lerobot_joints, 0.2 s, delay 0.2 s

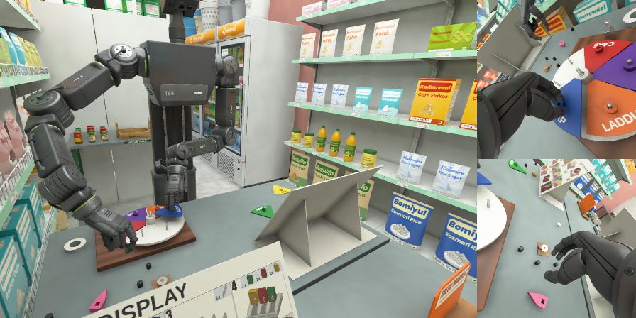R joints 42 52 -64 66 108 -46 -71, 520 -320 123, 1 0 -100, 49 87 0, 31, tips 12 17 105, 20 61 106, 5 61 106, -8 34 56, -18 33 50. L joints 4 1 -64 93 -21 -63 42, 314 -131 85, 2 0 -100, -88 47 -2, 10, tips 13 -27 105, 20 -50 105, 5 -50 105, -8 -35 49, -18 -34 45. Torso joints 938. Base. Camera 1103 -332 540, -81 49 -32, 51 86 3
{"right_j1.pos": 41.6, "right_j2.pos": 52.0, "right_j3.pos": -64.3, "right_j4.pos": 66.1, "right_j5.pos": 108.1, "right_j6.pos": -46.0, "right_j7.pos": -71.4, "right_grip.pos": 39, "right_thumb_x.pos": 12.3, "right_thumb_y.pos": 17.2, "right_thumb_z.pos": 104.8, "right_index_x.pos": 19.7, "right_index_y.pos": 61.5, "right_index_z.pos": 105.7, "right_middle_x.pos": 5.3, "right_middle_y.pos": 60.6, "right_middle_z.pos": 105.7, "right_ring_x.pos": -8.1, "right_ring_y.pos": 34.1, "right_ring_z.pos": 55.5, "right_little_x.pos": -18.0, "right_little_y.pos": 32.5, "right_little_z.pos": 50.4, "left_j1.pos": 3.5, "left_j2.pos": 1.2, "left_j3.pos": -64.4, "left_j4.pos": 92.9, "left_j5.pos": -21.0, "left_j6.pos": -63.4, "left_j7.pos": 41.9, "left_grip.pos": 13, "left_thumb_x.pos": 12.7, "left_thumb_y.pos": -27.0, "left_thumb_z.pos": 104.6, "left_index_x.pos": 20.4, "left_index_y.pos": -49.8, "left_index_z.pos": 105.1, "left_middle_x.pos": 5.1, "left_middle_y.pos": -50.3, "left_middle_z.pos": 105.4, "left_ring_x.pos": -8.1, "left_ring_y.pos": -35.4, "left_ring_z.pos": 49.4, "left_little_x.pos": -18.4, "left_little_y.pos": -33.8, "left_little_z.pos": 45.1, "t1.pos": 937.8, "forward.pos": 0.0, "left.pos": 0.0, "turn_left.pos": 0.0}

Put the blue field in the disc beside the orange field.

{"right_j1.pos": 41.6, "right_j2.pos": 52.1, "right_j3.pos": -64.3, "right_j4.pos": 66.2, "right_j5.pos": 108.1, "right_j6.pos": -46.0, "right_j7.pos": -71.3, "right_grip.pos": 39, "right_thumb_x.pos": 12.5, "right_thumb_y.pos": 16.7, "right_thumb_z.pos": 104.7, "right_index_x.pos": 20.2, "right_index_y.pos": 61.0, "right_index_z.pos": 105.6, "right_middle_x.pos": 5.3, "right_middle_y.pos": 60.2, "right_middle_z.pos": 105.6, "right_ring_x.pos": -8.1, "right_ring_y.pos": 33.4, "right_ring_z.pos": 55.6, "right_little_x.pos": -17.5, "right_little_y.pos": 32.4, "right_little_z.pos": 50.2, "left_j1.pos": 4.2, "left_j2.pos": 1.1, "left_j3.pos": -65.3, "left_j4.pos": 87.6, "left_j5.pos": -22.0, "left_j6.pos": -59.2, "left_j7.pos": 44.9, "left_grip.pos": 0, "left_thumb_x.pos": 12.7, "left_thumb_y.pos": -33.4, "left_thumb_z.pos": 102.9, "left_index_x.pos": 20.1, "left_index_y.pos": -48.3, "left_index_z.pos": 104.6, "left_middle_x.pos": 4.9, "left_middle_y.pos": -45.3, "left_middle_z.pos": 103.4, "left_ring_x.pos": -8.1, "left_ring_y.pos": -35.4, "left_ring_z.pos": 49.4, "left_little_x.pos": -18.3, "left_little_y.pos": -33.8, "left_little_z.pos": 45.2, "t1.pos": 937.4, "forward.pos": -0.1, "left.pos": 0.0, "turn_left.pos": 0.0}
